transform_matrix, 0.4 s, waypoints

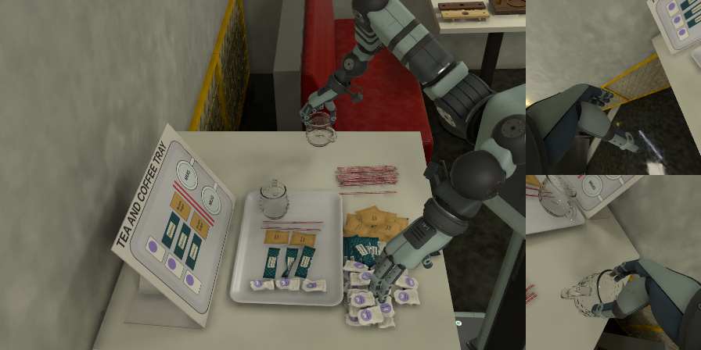R 223 -593 121, -1 0 -100, 91 -41 -1, 58, tips 13 6 105, 20 76 105, 5 77 105, -8 36 47. L 471 116 367, 0 0 -100, -100 0 0, 81, tips 13 10 103, 18 -89 104, 3 -89 105, -11 -90 102. Base. Camera 842 529 1065, -27 -70 -66, -91 42 -7
right matrix: 0.413 0.911 -0.007 0.223 0.911 -0.413 -0.002 -0.593 -0.005 -0.006 -1.000 0.121; gripper: 0.058; thumb: 0.013 0.006 0.105; index: 0.020 0.076 0.105; middle: 0.005 0.077 0.105; ring: -0.008 0.036 0.047
left matrix: 0.000 -1.000 -0.002 0.471 -1.000 0.000 0.002 0.116 -0.002 0.002 -1.000 0.367; gripper: 0.081; thumb: 0.013 0.010 0.103; index: 0.018 -0.089 0.104; middle: 0.003 -0.089 0.105; ring: -0.011 -0.090 0.102
base: 0.000 0.000 0.000

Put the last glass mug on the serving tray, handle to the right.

right matrix: -0.024 1.000 -0.005 0.250 1.000 0.024 0.000 -0.554 0.000 -0.005 -1.000 0.122; gripper: 0.044; thumb: 0.014 0.030 0.101; index: 0.019 0.063 0.105; middle: 0.005 0.065 0.104; ring: -0.008 0.036 0.046
left matrix: 0.000 -1.000 -0.002 0.471 -1.000 0.000 0.000 0.116 0.000 0.002 -1.000 0.367
